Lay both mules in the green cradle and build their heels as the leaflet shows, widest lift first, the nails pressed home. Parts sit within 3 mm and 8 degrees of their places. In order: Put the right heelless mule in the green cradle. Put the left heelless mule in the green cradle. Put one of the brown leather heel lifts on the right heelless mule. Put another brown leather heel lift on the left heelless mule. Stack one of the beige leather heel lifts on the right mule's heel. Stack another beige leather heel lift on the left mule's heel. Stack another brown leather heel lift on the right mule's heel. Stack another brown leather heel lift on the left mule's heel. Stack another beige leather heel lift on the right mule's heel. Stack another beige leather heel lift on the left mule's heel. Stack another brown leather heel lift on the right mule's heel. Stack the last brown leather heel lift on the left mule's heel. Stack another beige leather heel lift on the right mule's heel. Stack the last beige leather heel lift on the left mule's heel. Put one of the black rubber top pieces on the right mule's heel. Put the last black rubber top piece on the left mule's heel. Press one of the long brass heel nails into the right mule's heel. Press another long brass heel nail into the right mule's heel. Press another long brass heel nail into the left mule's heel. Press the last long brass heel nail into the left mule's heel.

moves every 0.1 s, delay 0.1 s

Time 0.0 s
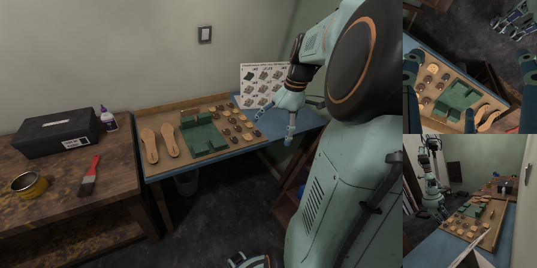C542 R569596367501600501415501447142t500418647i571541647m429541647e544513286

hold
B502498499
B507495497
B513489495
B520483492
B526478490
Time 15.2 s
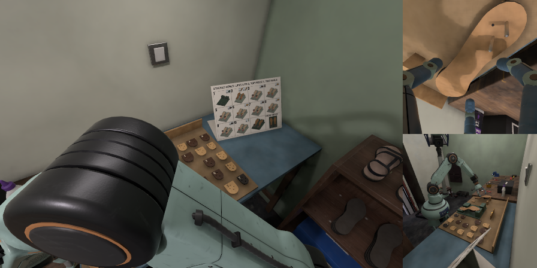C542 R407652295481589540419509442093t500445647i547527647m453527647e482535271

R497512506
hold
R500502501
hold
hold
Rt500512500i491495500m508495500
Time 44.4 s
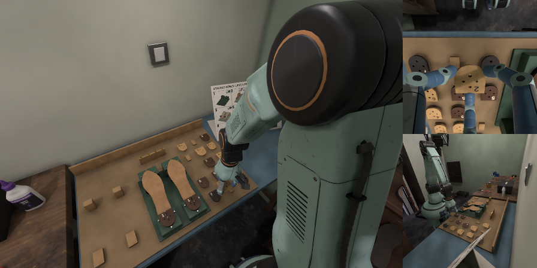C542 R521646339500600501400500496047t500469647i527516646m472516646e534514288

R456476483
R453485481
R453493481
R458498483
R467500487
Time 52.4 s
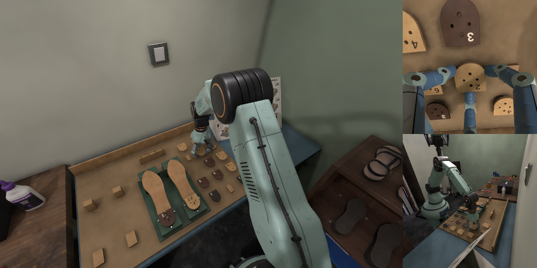C542 R499660393500600500400500505047t500468646i528517646m475515646e520545328

R489470472
R487466467
R486468463
R485474460
R483481457
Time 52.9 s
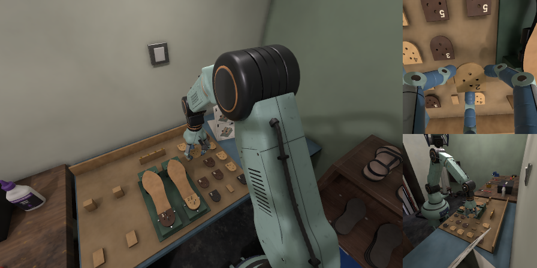C542 R492642374500600501400500505047t500468646i528517646m475515646e521528310

R482488454
R482494453
R482498453
R482500453
R481500452
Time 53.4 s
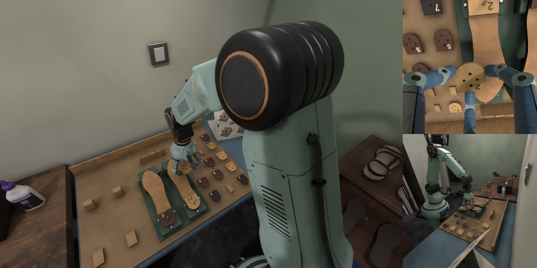C542 R483639351500600501400500505047t500468646i528517646m475515646e521521297

R481500452
R482500452
R482500452
R482500455i487490495
R485500461
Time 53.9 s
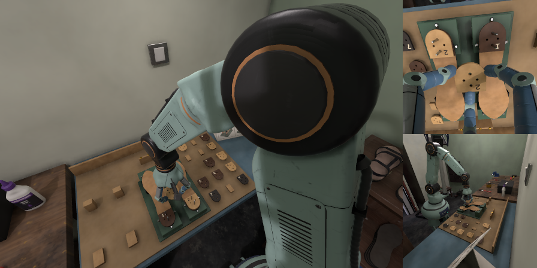C542 R474639325500600501400500505047t500468646i528517646m475515646e522516286

R488500469499500500500
R493500481
R497500492
R499500499
hold
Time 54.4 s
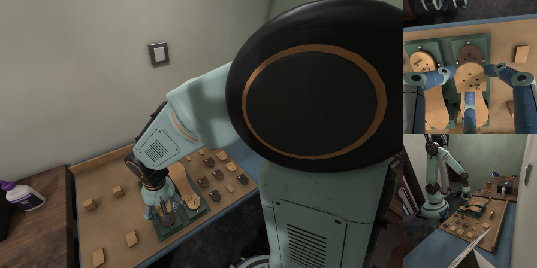C542 R469639313500600500400500505047t500468646i529516646m475515646e522515281

hold
hold
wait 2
R502506496500499500500
R504512492
R504514492
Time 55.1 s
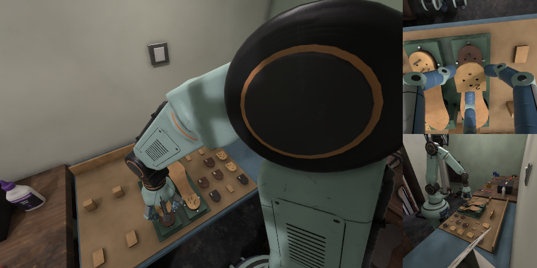C542 R470641312500600500400500505047t500468646i529516646m475515646e521515282

R503513495
R501508498500499500500
R500505500
R500503500
R499504501
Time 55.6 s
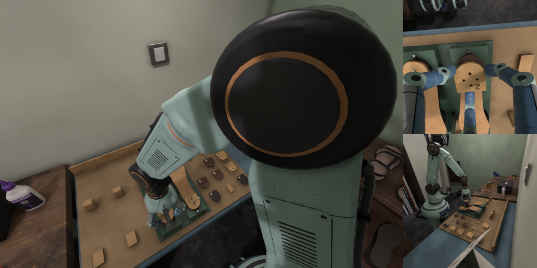C542 R471646310500600500400500504047t500468646i529516646m475515646e519516283

R499508501
R500512500
R501512500
R500511500
R500507500
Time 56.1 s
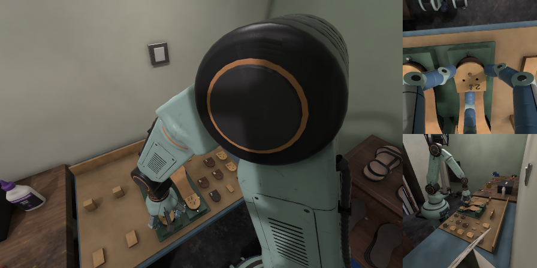C542 R471651311500600500400500504047t500468646i529516646m475515646e515518286

hold
Ri487491495m511492495
hold
Rt500508498i490493497m508494497
Rt500503499i497498499m503498499
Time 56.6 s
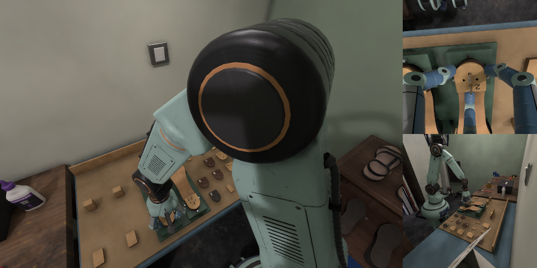C542 R471652311500600500400500504047t500468646i529516646m475514646e514519286

Rt500499500i501501500m499501500
Rt500497500i503502500m497502500
Rt500495500i504502500m496503500
Rt500494500i505503500m492505500
Rt500497500i502501500m494504500
hold
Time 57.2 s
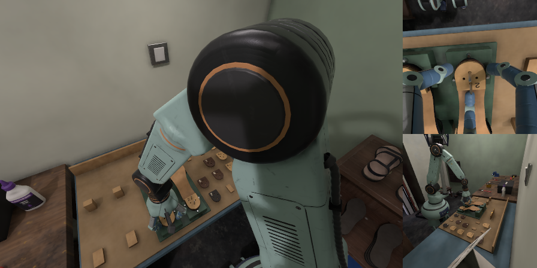C542 R471652311500600500400500504061t500461647i534519646m467519646e514519286

R500498500
R500491500
R501482502
R508478513
R516480526500499500500
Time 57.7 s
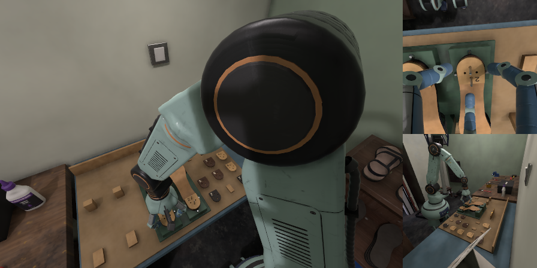C542 R472646313499600500400499504062t500461647i534519646m466520646e519516284

R522487537
R525494542500499500500
R526497544500498499500
R527498545501498499500
R527498546501498499500
